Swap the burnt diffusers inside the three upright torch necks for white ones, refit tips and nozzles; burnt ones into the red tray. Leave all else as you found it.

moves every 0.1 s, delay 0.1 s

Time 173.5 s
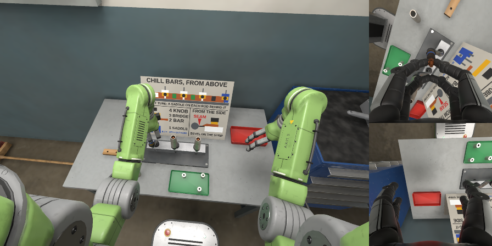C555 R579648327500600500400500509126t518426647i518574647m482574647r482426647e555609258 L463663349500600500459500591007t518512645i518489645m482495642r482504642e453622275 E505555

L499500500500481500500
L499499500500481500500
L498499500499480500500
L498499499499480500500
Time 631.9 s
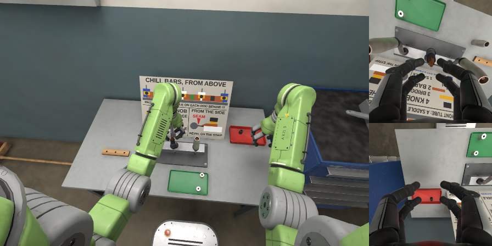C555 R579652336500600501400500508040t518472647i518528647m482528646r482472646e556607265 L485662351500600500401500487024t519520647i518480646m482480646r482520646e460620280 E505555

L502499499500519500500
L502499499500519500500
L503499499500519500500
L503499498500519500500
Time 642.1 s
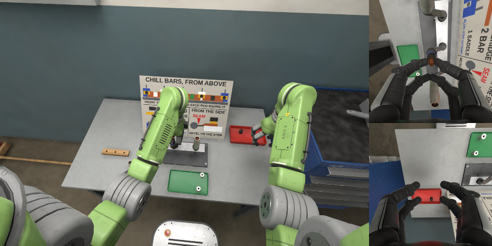C555 R579651336500600501400500508040t518472647i518528647m482528646r482472646e556606264 L490661344499600500517500599009t519514646i518489646m482494645r482505645e461618276 E505555

L501498502500480500500
L501498502500480500500
L501498502501481500500
L500498502501481500500
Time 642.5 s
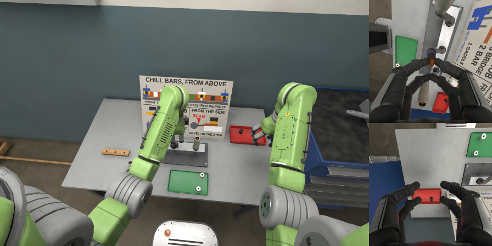C555 R579651336500600501400500508040t518472647i518528647m482528646r482472646e556606264 L490661346499600499488501599009t519514646i518489646m482494645r482505645e462619277 E505555

L500498502500481500500
L500498502500481500500
L500498502500481500500
L499499502500480500500
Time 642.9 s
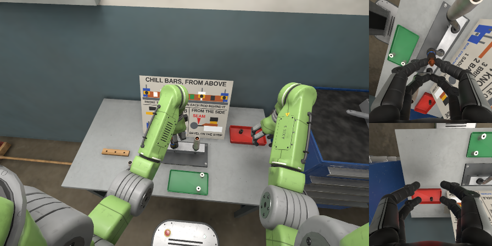C555 R579651336500600501400500508040t518472647i518528647m482528646r482472646e556606264 L490661347499600500461500592009t519514646i518490646m482494645r482505645e462620279 E505555

L499499502500480500500
L499498501500481500500
L498498501501481500500
L498498502501481500500
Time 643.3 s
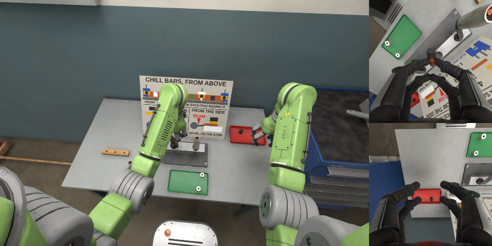C555 R579651336500600501400500508040t518472647i518528647m482528646r482472646e556606265 L489661348499600499436500577009t519515646i518490646m482494645r482505645e462621280 E505555

L498498502500481500500e500498503
L498498501500481500500e500495503
L498498501500481500500t499489495i501514493e500497502
L498498501500481500500
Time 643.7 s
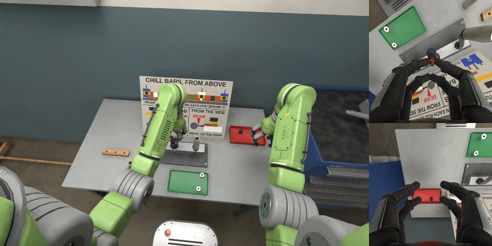C555 R579652336500600501400500508040t518472647i518528647m482528646r482472646e556607264 L488662350500600500416500555009t519515646i518490646m482494645r482505645e462622281 E505555

L498498501500481500500
L498498501500481500500e499498501
L498498500500481500500e499498501
L497498500500481500500e499500501
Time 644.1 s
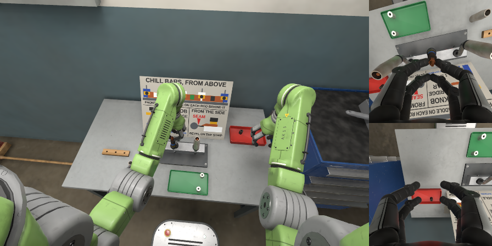C555 R579653336500600501400500508040t518472647i518528647m482528646r482472646e556607264 L487663350500600499404500529009t518515646i518490646m482494645r482505645e462623281 E505555

L497499499500481500500e499500501
L497499499500480500500e499499500
L497498499500481500500e499500500
L497498498500481500500e499501500
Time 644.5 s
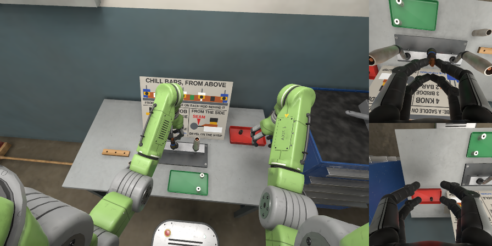C555 R579653336500600501400500508040t518472647i518528647m482528646r482472646e556607264 L486663351500600500400500499009t518515646i518490646m482494645r482505645e461623281 E505555

L498499498500481500500e499500500
L498499498500481500500e499498500
L497499497500481500500e499500500
L498499497500481500500e499501500
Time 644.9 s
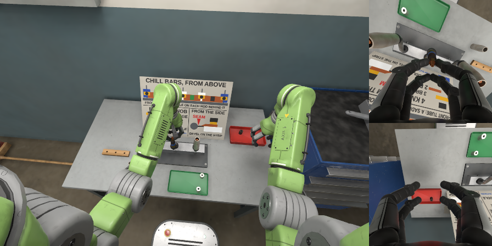C555 R579653336500600501400500508040t518472647i518528647m482528646r482472646e556607264 L485663350500600500404500471009t518515646i518490646m482494645r482505645e461623280 E505555

L498499497500481500500
L498499497500481500500t501489496i499513494
L498499497500481500500
L498499496500481499500
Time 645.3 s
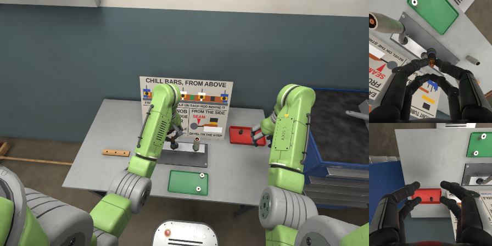C555 R579653336500600501400500508040t518472647i518528647m482528646r482472646e556607264 L483663350500600500417500445009t518515646i518490646m482494645r482505645e460624280 E505555

L498499496500481499500t501488495i499513494
L499499496500481500500i499514494
L499499496499481500500i499514494
L499499495499481500500i499514494
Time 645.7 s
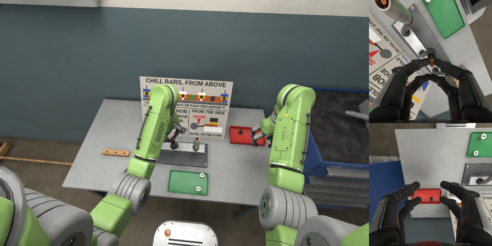C555 R579653336500600501400500508040t518472647i518528647m482528646r482472646e556607264 L482663349500600500436500423009t518515646i518490646m482494645r482505645e460626279 E505555

L499499496500481500500i499514494
L499499496500481500500t500489496i499515494
L500499495500481500500i498514494
L500499495500481500500i498515493
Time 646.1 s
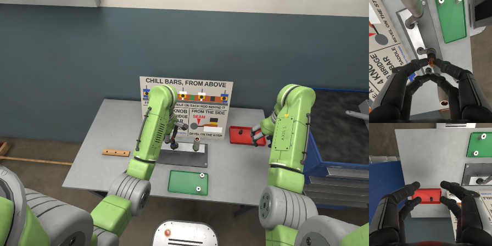C555 R579653336500600501400500508040t518472647i518528647m482528646r482472646e556607264 L481663348500600500461500408009t518514646i518490646m482494645r482505645e459627279 E505555

L500499495500481500500i498515493
L500499495500482500500i498515493
L501499495500482500500i498515493
L501499495500481500500i498515493
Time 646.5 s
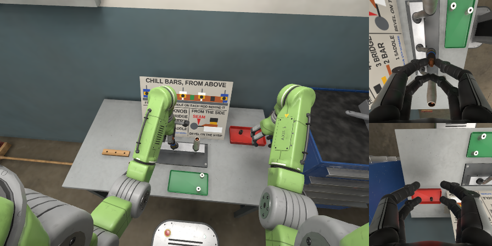C555 R579653336500600501400500508040t518472647i518528647m482528646r482472646e556607264 L480663347500600500489500401009t518514646i518489646m482494645r482505645e459628278 E505555

L501499495500481499500i498515493
L502499495500481499500i498516493
L502499495500481500500i498516493
L503499495500482500500i498516493
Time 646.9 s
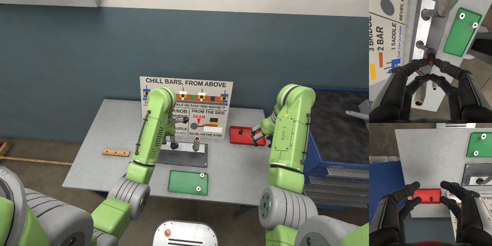C555 R579653336500600501400500508040t518472647i518528647m482528646r482472646e556607264 L480663345500600501518500402009t518514646i518489646m482494645r482505645e459628276 E505555

L502499496500486500500i498516493
L502499496500490500500i498516493
L502499497499494499500i498516493
Li497516493
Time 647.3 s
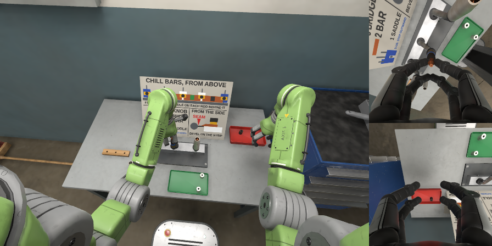C555 R579653336500600501400500508040t518472647i518528647m482528646r482472646e556607264 L481662344500600501539501408009t518513646i518489647m482494645r482505645e459628275 E505555

L501499498500501500500t501491496i497516493
Li497516493
Li497516493
Li497516493
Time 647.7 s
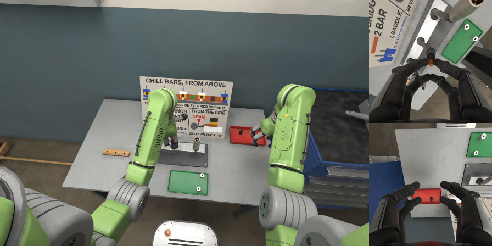C555 R579653336500600501400500508040t518472647i518528647m482528646r482472646e556607264 L481662344500600500541500409009t518513646i518489647m482494645r482505645e459628275 E505555

Li497516493
Li497516493
L500499499500500500500i497516493
Li497516493
Li497516493
Li497516493
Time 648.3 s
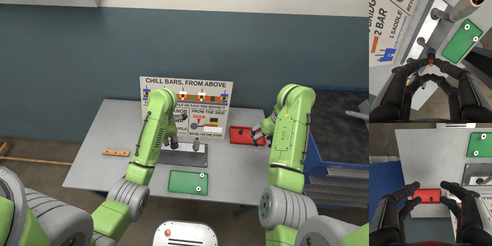C555 R579653336500600501400500508040t518472647i518528647m482528646r482472646e556607264 L480662344500600500542500409009t519514646i518489647m482494645r482505645e459628276 E505555

L500499499500500500500i497516493
Li497516493
Li497516493
Li497516493
Li497516493
Li497516493
Li497516493
Li497516493
Li497516493
Lt500495498i498509497m500508497r500492497
Lt500499500i500501500m500501500r500499500
Lt500501500i500499500m500499500r500501500
Lt500501500i500499500m500499500r500501500
Lt500502499i500498499m500498499r500502499
Lt500503499i500498499m500498499r500502499
Lt500506500i500493499m500490500r500510500
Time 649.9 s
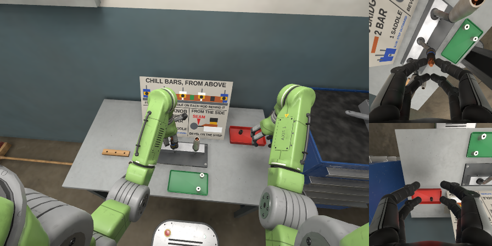C555 R579653336500600501400500508040t518472647i518528647m482528646r482472646e556607265 L480662344500600500541500409014t519516646i518486647m482492646r482508646e458628276 E505555

Lt500504501i500494500m500489501r500511501
Lt500501501r500509501
Lr500505501
L499500499500502500500
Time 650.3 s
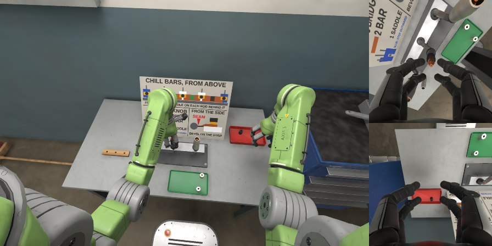C555 R579653336500600501400500508040t518472647i518528647m482528646r482472646e556607264 L480662344500600500541500409024t519521646i518481646m482482646r482518646e458628276 E505555

L500500500500507499500
L501500501500511499500m500499500
L500499501500515500500
L499499502500518500500
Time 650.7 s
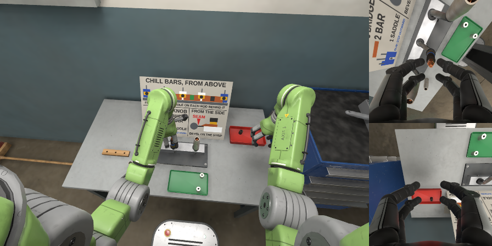C555 R579653336500600501400500508040t518472647i518528647m482528646r482472646e556607265 L481663345500600500533500406024t519520647i518480646m482481646r482519647e458628276 E505555

L498499502500519500500
L499499502500519500500
L500499502500519500500
L500499503501519500500
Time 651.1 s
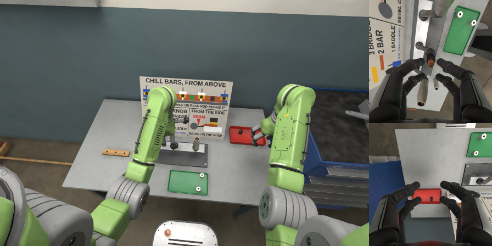C555 R579653336500600501400500508040t518472647i518528647m482528646r482472646e556607264 L480662346500600500505500400024t519520647i518480646m482480646r482519647e459626277 E505555

L500499502501519500500
L500500502500519500500
L500500502500519500500
L501499502500519500500
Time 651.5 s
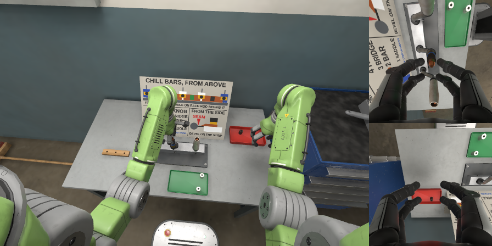C555 R579653336500600501400500508040t518472647i518528647m482528646r482472646e556607264 L481663348500600500476500403024t519520647i518480646m482480646r482519647e459625278 E505555

L501499501500519500500
L501499501500519500500
L501499501500519500500
L502499502500519500500
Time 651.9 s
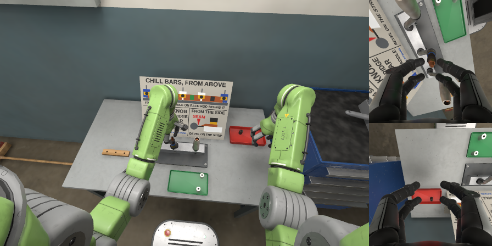C555 R579653336500600501400500508040t518472647i518528647m482528646r482472646e556607264 L481663349500600500449500414024t519520647i518480646m482480646r482519647e459624279 E505555

L502500501500519499500
L502500501500519499500
L501499501500519500500
L502499501501519500500
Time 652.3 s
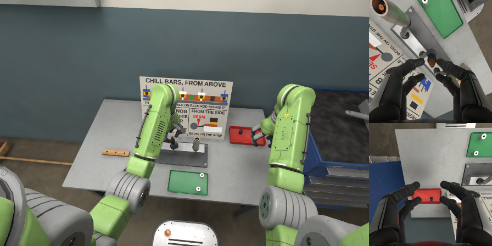C555 R579653336500600501400500508040t518472647i518528647m482528646r482472646e556607264 L482663350501600499426500433024t519520647i518480646m482480646r482519647e459622279 E505555

L502499500501519500500
L502499500500519500500
L502499500500519500500
L503499500500519500500
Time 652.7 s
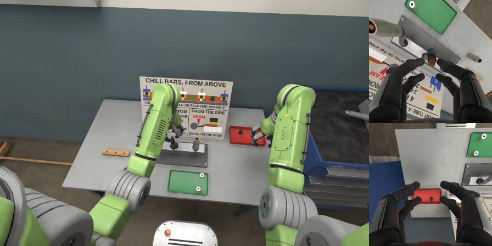C555 R579653336500600501400500508040t518472647i518528647m482528646r482472646e556607264 L484662350500600499410500457024t519520647i518480646m482480646r482519647e460621280 E505555

L502500500500519500500
L502500500500518500500
L503500499500519500500
L503499499500519500500
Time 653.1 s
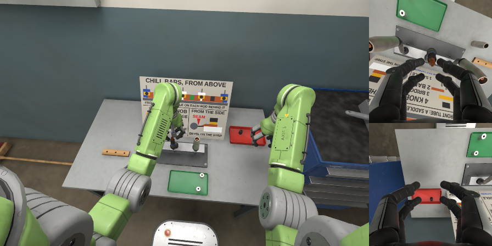C555 R579653336500600501400500508040t518472647i518528647m482528646r482472646e556607264 L485663351500600499401500484024t519520647i518480646m482480646r482519647e460620280 E505555

L502499499500519500500
L502499499501519500500
L502499499501519500500
L502499498500519500500
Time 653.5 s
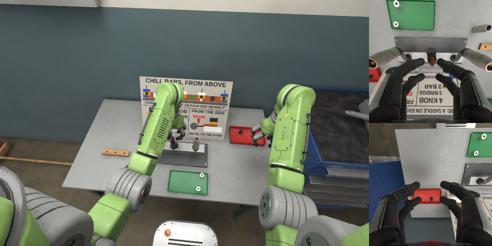C555 R579653336500600501400500508040t518472647i518528647m482528646r482472646e556607264 L486662351500600500401500514024t519520647i518480646m482480646r482519647e461618280 E505555

L502499498500519500500
L503499498500519500500
L503500497500519500500
L503500497500519499500
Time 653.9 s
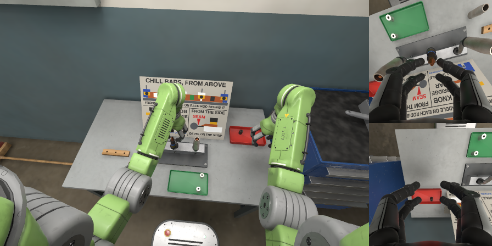C555 R579653336500600501400500508040t518472647i518528647m482528646r482472646e556607264 L488662350499600500409500542024t519520647i518480646m482480646r482519647e461617280 E505555

L502499496500519499500
L501499497500519500500
L502499497500519500500
L502499497500518500500
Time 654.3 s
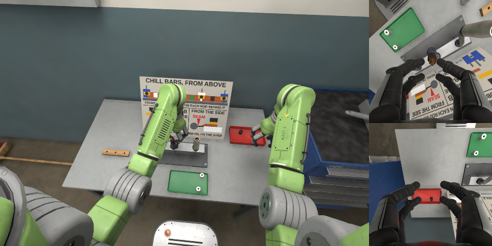C555 R579653336500600501400500508040t518472647i518528647m482528646r482472646e556607264 L489662349500600500425500566024t519520647i518480646m482480646r482519647e461616279 E505555

L501499496500519500500
L500500496500519500500
L501500497500519500500
L501499497500519500500
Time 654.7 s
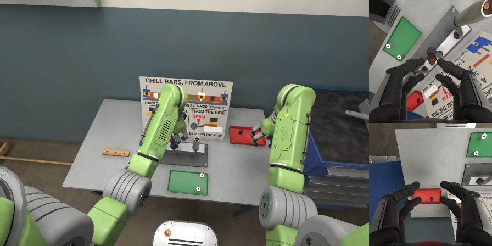C555 R579653336500600501400500508040t518472647i518528647m482528646r482472646e556607264 L490662348500600499447500585024t519520647i518480646m482480646r482519647e461615278 E505555

L500500496500519500500
L500500497500519500500
L500499497500519500500
L500499496500519500500
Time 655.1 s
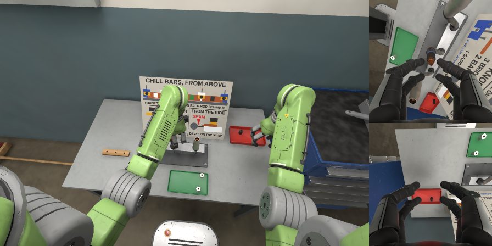C555 R579653336500600501400500508040t518472647i518528647m482528646r482472646e556607264 L490662347500600499474500597024t519520647i518480646m482480646r482519647e461614277 E505555

L500500496501518500500
L500500496500519500500
L500499496500519500500
L499499496500519500500
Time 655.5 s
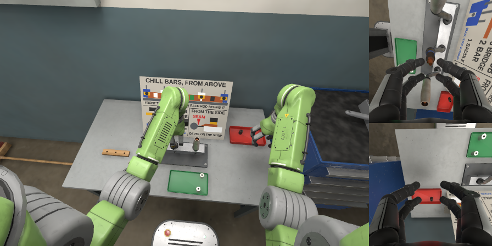C555 R579653336500600501400500508040t518472647i518528647m482528646r482472646e556607265 L490663346499600500503500600024t519520647i518480646m482480646r482519647e461613276 E505555

L498500496500519500500
L498499496500519500500
Re500501501 L498499496500519500500e498492496
L498499496500519499500e498495497
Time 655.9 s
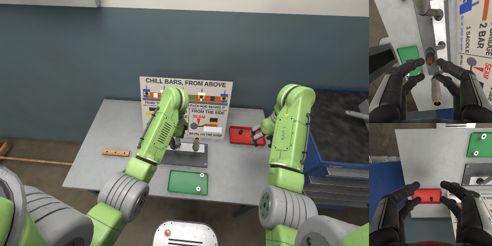C555 R579653336500600501400500508040t518472647i518528647m482528646r482472646e556607265 L490662344499600500532500595024t519520647i518480646m482480646r482519647e460612274 E505555

L498500496500519499500
L498500496500519500500
L498499497500518500500e499503499
L497499497500518500500e499504499
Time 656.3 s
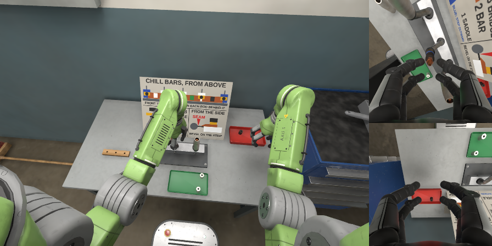C555 R579653336500600501400500508040t518472647i518528647m482528646r482472646e556608265 L489663343500600500558500581024t519520647i518480646m482480646r482519647e460611273 E505555

L497499497500519500500e499502498
L497499497500519500500e499502499
L497500497500519500500e499502499
L497499498500519500500e499500499
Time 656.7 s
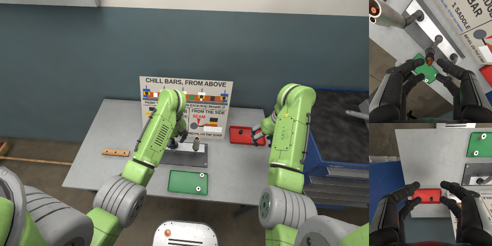C555 R579652336500600501400500508040t518472647i518528647m482528646r482472646e556608265 L488662342500600500579500562024t519520647i518480646m482480646r482519647e459611272 E505555

L496499498500519500500
Re500499501 L496500498500519500500e499502499
L496500498500519500500e499503499
L496500498500519500500
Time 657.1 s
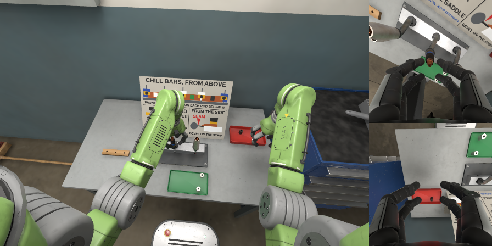C555 R579652336500600501400500508040t518472647i518528647m482528646r482472646e556607265 L487662342500600500593500536024t519520647i518480646m482480646r482519647e458611271 E505555

L497499498500519500500
L497499498500519500500
L497499499501519500500
L497500499500519500500
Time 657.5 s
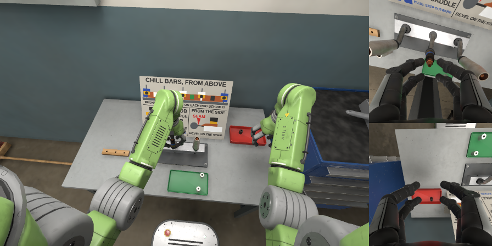C555 R579652336500600501400500508040t518472647i518528647m482528646r482472646e556607265 L485661341500600500600500507024t519520647i518480646m482480646r482519647e458610270 E505555

L497500499500519500500
L497499500500517500500
L497500499500513500500
L498499499500508500500
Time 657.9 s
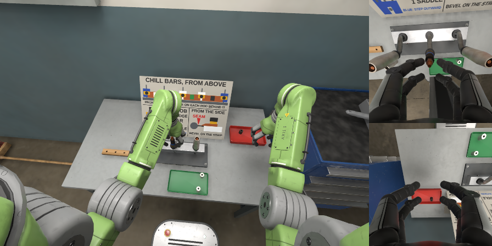C555 R579652336500600501400500508040t518472647i518528647m482528646r482472646e556607265 L484662342500600500598500479024t519520647i518480646m482480646r482519647e458609270 E505555

hold
L500499499500501500500
L500500499
hold
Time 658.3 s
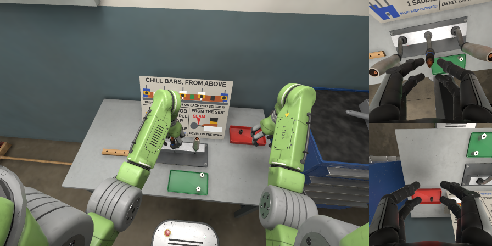C555 R579652336500600501400500508040t518472647i518528647m482528646r482472646e556607265 L484662342500600500596500472024t519520647i518480646m482480646r482519647e457609270 E505555

hold
hold
L498499499
L498498500t500497500i500502500m500502500r500497500
Re500499501 L498498499t500498500e500505501
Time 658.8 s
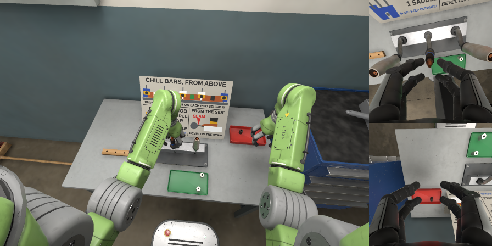C555 R579652336500600501400500508040t518472647i518528647m482528646r482472646e556607265 L484662342500600500596500472024t519520647i518480646m482480646r482519647e457609270 E505555

Re500498501 L498499499t500495498i500507498m500507498r500492498e500507501
Lt500498500i500503500m500503500r500498500
Lt500497499i500503499m500503499r500496499
Lt500501501i500499501m500499501r500502501
